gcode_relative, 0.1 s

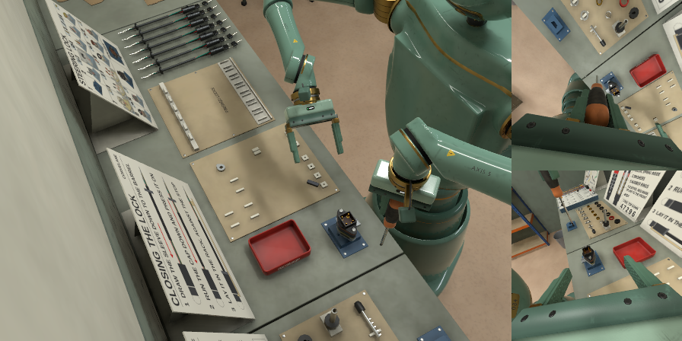R 388 -53 982, 21 83 -52, 97 -25 0, 95. L 374 198 1081, 0 0 -100, 63 -78 0, 29. Base. Camera 793 515 1919, -22 -52 -82, -89 45 -5

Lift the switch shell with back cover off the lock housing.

T1 G91 G1 X1.2 Y7.4 Z-3.7 A-3.0 B1.1 C-3.9 S95.4
T2 G91 G1 X-1.3 Y10.8 Z0.4 A-0.1 B0.0 C-5.7 S0.0
